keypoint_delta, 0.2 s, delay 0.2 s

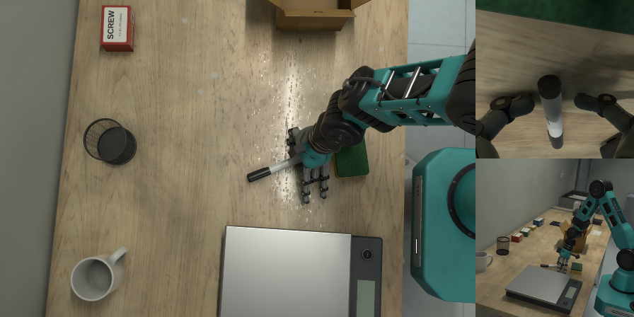R 121 981 111, -25 95 -21, 37 -11 -92, 33, tips 0 -25 108, 19 86 109, 0 23 109, -19 83 112. Camera 985, 0 99 12, 100 0 0

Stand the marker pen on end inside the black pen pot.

R500500500505499489496501510t500506500i500501499m500494500r500503497
